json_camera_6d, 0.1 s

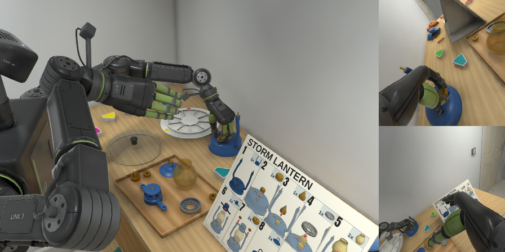R -81 -68 907, 30 11 95, 94 15 -32, 96, tips 15 -12 123, 21 106 124, 4 106 125, -13 107 122, -28 104 102. L 109 40 1445, 2 85 53, -71 -36 61, 15, tips 14 -30 124, 23 -57 124, 5 -63 124, -10 -43 56, -22 -41 51. Base. Camera 870, -2 -85 -53
{"right": {"position": [-0.081, -0.068, 0.907], "rotation": [0.179, -0.982, 0.057, 0.937, 0.152, -0.315], "gripper": 0.096, "thumb": [0.015, -0.012, 0.123], "index": [0.021, 0.106, 0.124], "middle": [0.004, 0.106, 0.125], "ring": [-0.013, 0.107, 0.122], "little": [-0.028, 0.104, 0.102]}, "left": {"position": [0.109, 0.040, 1.445], "rotation": [-0.704, 0.385, -0.597, -0.710, -0.358, 0.607], "gripper": 0.015, "thumb": [0.014, -0.030, 0.124], "index": [0.023, -0.057, 0.124], "middle": [0.005, -0.063, 0.124], "ring": [-0.010, -0.043, 0.056], "little": [-0.022, -0.041, 0.051]}, "base": [0.000, 0.000, 0.000]}

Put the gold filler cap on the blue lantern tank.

{"right": {"position": [-0.081, -0.068, 0.907], "rotation": [0.180, -0.982, 0.055, 0.937, 0.154, -0.315], "gripper": 0.096, "thumb": [0.015, -0.012, 0.123], "index": [0.021, 0.106, 0.124], "middle": [0.004, 0.106, 0.125], "ring": [-0.013, 0.107, 0.122], "little": [-0.028, 0.104, 0.102]}, "left": {"position": [0.109, 0.040, 1.445], "rotation": [-0.704, 0.385, -0.597, -0.710, -0.358, 0.607], "gripper": 0.000, "thumb": [0.014, -0.049, 0.118], "index": [0.022, -0.052, 0.123], "middle": [0.005, -0.049, 0.118], "ring": [-0.011, -0.042, 0.056], "little": [-0.021, -0.041, 0.051]}, "base": [0.000, 0.000, 0.000]}
